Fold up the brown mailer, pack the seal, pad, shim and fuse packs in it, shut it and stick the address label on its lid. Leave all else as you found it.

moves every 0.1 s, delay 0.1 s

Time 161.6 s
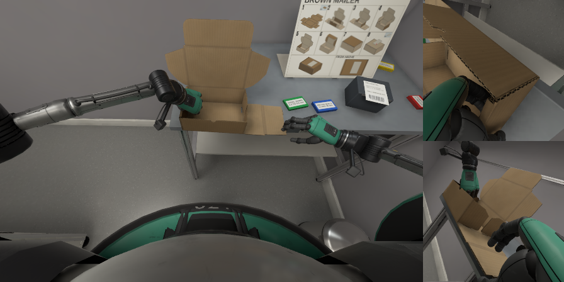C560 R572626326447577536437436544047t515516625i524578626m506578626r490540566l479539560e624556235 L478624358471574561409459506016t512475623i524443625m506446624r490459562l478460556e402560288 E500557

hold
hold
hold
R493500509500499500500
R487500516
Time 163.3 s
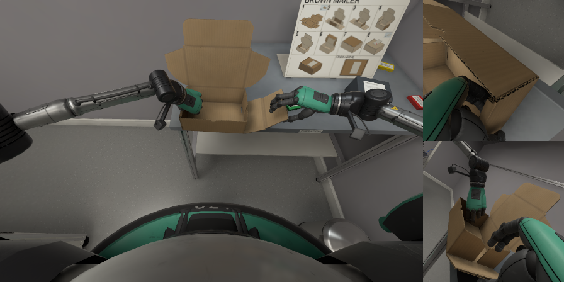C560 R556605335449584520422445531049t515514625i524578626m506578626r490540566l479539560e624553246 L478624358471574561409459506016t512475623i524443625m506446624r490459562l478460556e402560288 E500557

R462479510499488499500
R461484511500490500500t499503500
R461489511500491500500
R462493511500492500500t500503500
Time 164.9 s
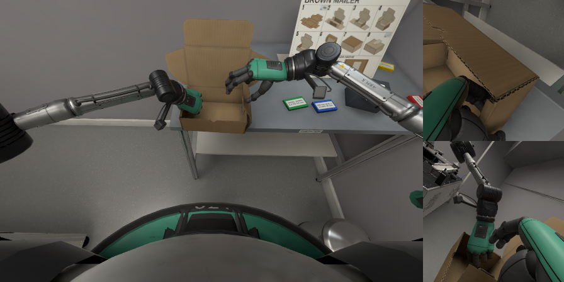C560 R524590341447585505415447508063t514507625i524584626m506585625r490540566l479539560e611562269 L478624358471574561409459506016t512475623i524443625m506446624r490459562l478460556e402560288 E500557

R541491504t501502500
R542497504500500500500t501503500
R543503503502502501500
R542508503506504501500
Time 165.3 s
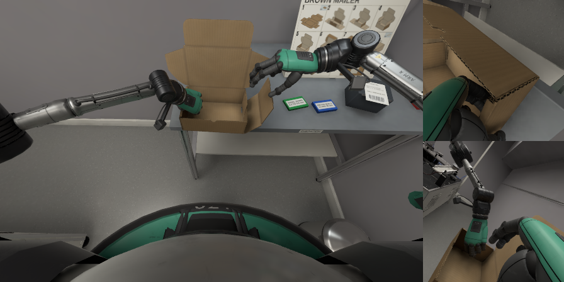C560 R541585341447585505416447508062t515508624i524584626m506585625r490540566l479539560e616558264 L478624358471574561409459506016t512475623i524443625m506446624r490459562l478460556e402560288 E500557

R541513503510507502500
R539517504513510502500
R535524506515511503500
R530529509515511503500
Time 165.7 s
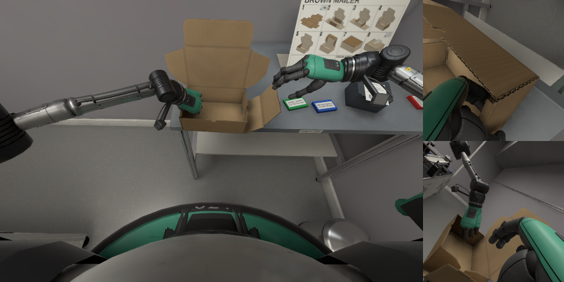C560 R559589342446582521418444508061t515509624i524584626m506585625r490540566l479539560e622555254 L478624358471574561409459506016t512475623i524443625m506446624r490459562l478460556e402560288 E500557

R525535511515511503500
R520537511515511503500
R510541508515511503500
R502541505515511502500
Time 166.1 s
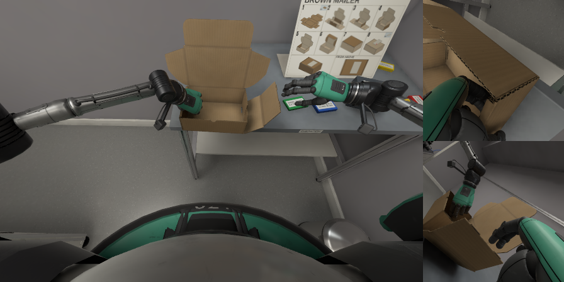C560 R570602346448572547422438508061t515509624i524584626m506585625r490540566l479539560e622558247 L478624358471574561409459506016t512475623i524443625m506446624r490459562l478460556e402560288 E500557

R498528503510508501500
R499511502
hold
hold
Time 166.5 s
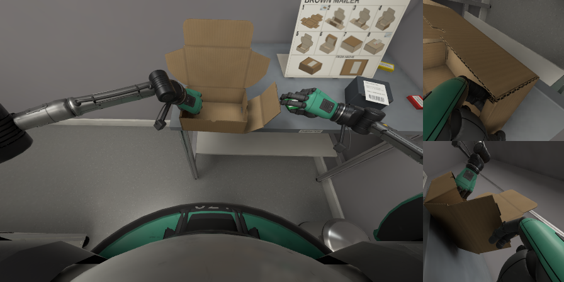C560 R571613348453563562424436507061t515509624i524584626m506585625r490540566l479539560e619566244 L478624358471574561409459506016t512475623i524443625m506446624r490459562l478460556e402560288 E500557

R487497502499500502500
R475492504500500504500
R468488504500500506500
R468487504500500506500
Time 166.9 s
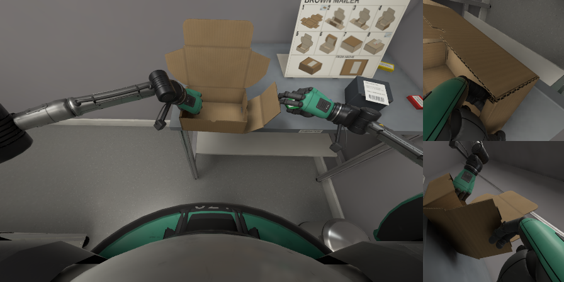C560 R566611348451562562426434507061t515509624i524584626m506585625r490540566l479539560e618567244 L478624358471574561409459506016t512475623i524443625m506446624r490459562l478460556e402560288 E500557

R468488504500500505500
R469489504500500503500t500499500i500502500m500501500
R469491504500500500500
R468493504500499497500t500498500i500503500m500502500
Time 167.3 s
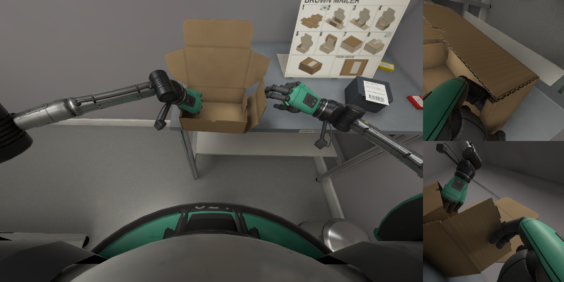C560 R553606350447558562430429507061t515509624i524584626m506585625r490540566l479539560e617570245 L478624358471574561409459506016t512475623i524443625m506446624r490459562l478460556e402560288 E500557

R468496503500499494500i500503499
R469498504499500491500t500498500i500504499m500502500
R471502503499500489500
R474505503499500488500t500498500i501504500m500502500
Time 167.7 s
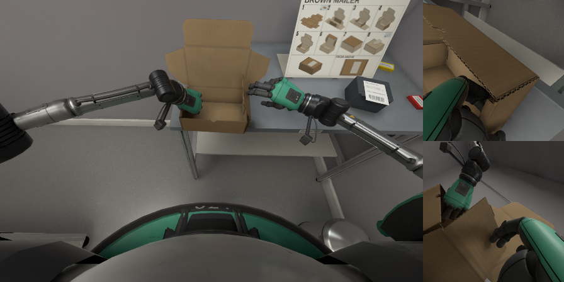C560 R540604351451562561425434507065t515507624i523587625m506587625r490540566l479539560e616569249 L478624358471574561409459506016t512475623i524443625m506446624r490459562l478460556e402560288 E500557

R480508503499500488500
R485510503499500488500
R489513502499500488500
R491514501498500488500t500503500i500497500m500497500
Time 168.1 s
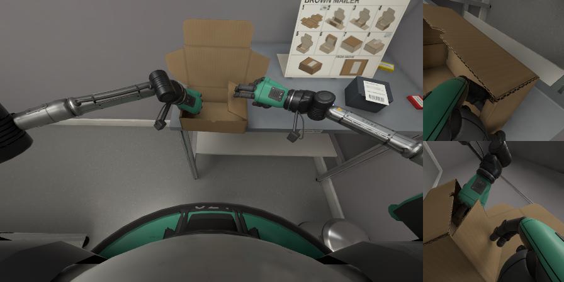C560 R532607352463570561415448508069t515505624i524590625m506588625r490540566l479539560e617564257 L478624358471574561409459506016t512475623i524443625m506446624r490459562l478460556e402560288 E500557

R493512501498500489500t500505500m500498499
R494509502499500490500t501513500i500492501m500494500r500500498l500500498
R494508502499499490500t501523498i500487500m500489499r500500497l501500497
R495507502499500490500t501522497i499486500m500488499r500500497e497472522
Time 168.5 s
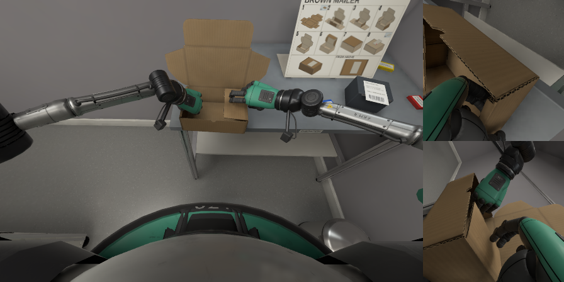C560 R529612351474576560408462509060t515511624i523587625m506585625r490540566l479539559e617556264 L478624358471574561409459506016t512475623i524443625m506446624r490459562l478460556e402560288 E500557

R496508501498500489500t501516497r500500497l501501497e494467525
R496508500498499490500t502504499i500499500m500502500r500500497e492467524
R496507500498499490500t503497501i501504500m500507501r500500497l500500498e494485514
R497508501498500490500t502498501i501503500m500504501r500500499l500500499e496506504
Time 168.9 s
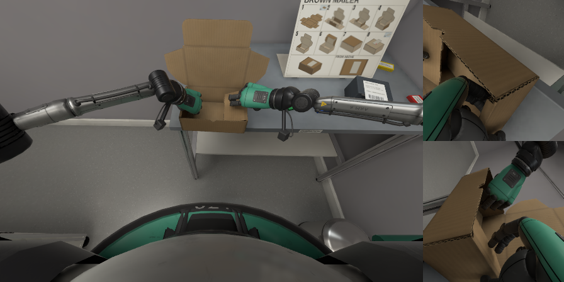C560 R529614352485579559403476509041t513520623i522577625m506575624r490540562l479540555e615543273 L477624358471574561409459506016t512475623i524443625m506447624r490459562l478460556e401560288 E500557

R499510501498500489500t500502500i500499500m500497500r500500501l500500501
R500508502499500490500t498502499i500498500m500496499
R500508502499500490500
R500508502499501490500t502500501i501500500m500501501r500500505l500499504
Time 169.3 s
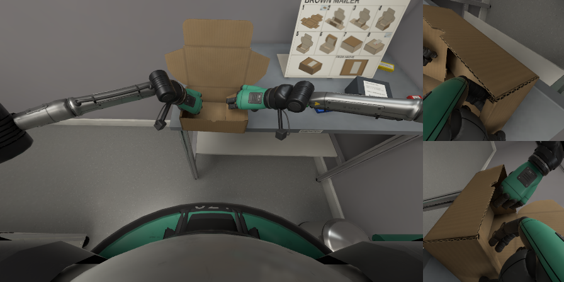C560 R529617351496582557401490508045t513518624i522579625m506576625r490540561l479540556e614546275 L478624358471574561409459506016t512475623i524443625m506447624r490459562l478460556e402560288 E500557

R500508502499500490500t503507500i501497500m500498501r500500503l500499503
R501507502499500491500m500498500r500501501l500500501
R502506502499500491500t501507499i501496500m500497499r500501498l500501499
R501506501499500491500i500495499m500497499l500501498
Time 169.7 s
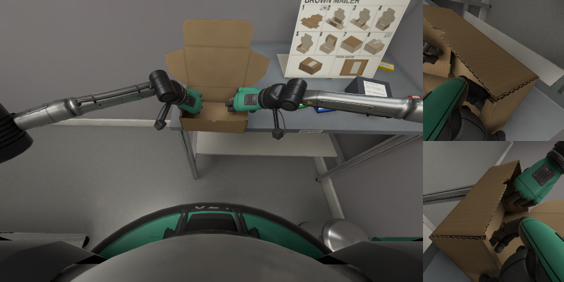C560 R530619351508582556400503509041t515521624i523578625m506575625r490540565l479539558e612547277 L478624358471574561409459506016t512475623i524443625m506447624r490459562l478460556e402560288 E500557

R501506502499500492500t500504500
R502505502499500493500t500505499i500495500m500497500
R502505502499500492500t500507499m500497500r500500499
R502505501500500492500t501507499i500495500m500496500
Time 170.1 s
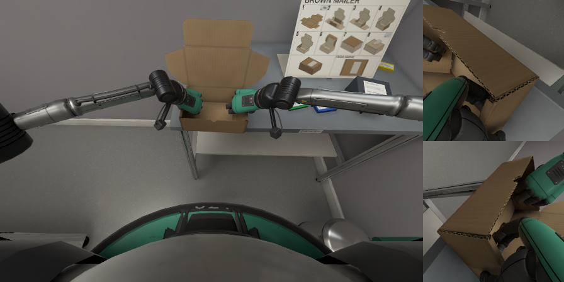C560 R531621351517582555401514509033t515525624i523574625m506572624r490541563l478540557e610547279 L478624358471574561409459506016t512475623i524443625m506447624r490459562l478460556e402560288 E500557

R501505501500500493500t501508499i500494500m500496500l501500499
R501505501499500494500t501508498i500494499m500496499r499500499
R501505502499500494500t501509498i500493499m500495499
R502506502499500494500t501511497i500492498m500495499l500500499
